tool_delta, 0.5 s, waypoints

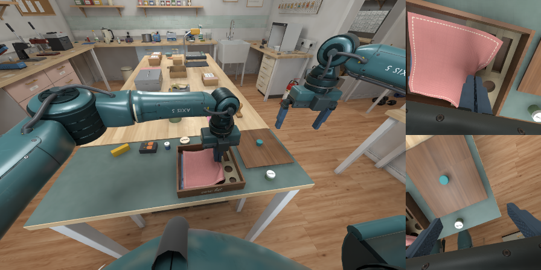R 304 272 364, 1 100 0, 100 -1 -3, 110. L 50 377 316, -1 100 1, 99 1 15, 2. Base. Camera 437, 0 66 75, 100 0 0

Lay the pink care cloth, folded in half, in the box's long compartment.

R500500500 L500445485482500501498 B500500500
